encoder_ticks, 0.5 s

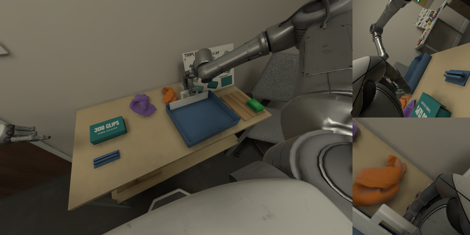R joints 98 71 -121 111 63 -36 71, 662 -316 118, -16 -1 -99, 98 10 -16, 11, tips 16 37 134, 24 64 135, 6 64 135, -11 63 131. L joints 78 83 -121 75 5 82 23, 553 418 152, 22 -52 -83, 38 82 -42, 50, tips 11 -6 134, 16 -96 135, 7 -47 80, -11 -44 71. Torso joints 676. Base. Camera 127 -26 589, 59 -23 -78, -36 -93 0
3166,2853,667,3311,2764,1642,2854,11,16,37,134,24,64,135,6,64,135,-11,63,131,2933,2990,674,2902,2105,2976,2310,50,11,-6,134,16,-96,135,7,-47,80,-11,-44,71,676,0,0,2048

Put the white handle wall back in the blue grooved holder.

3197,2863,670,3317,2806,1625,2824,0,16,53,129,23,56,132,6,59,133,-11,61,131,2933,2990,674,2903,2104,2976,2310,50,12,-6,134,16,-96,135,7,-47,81,-11,-43,72,677,0,0,2048
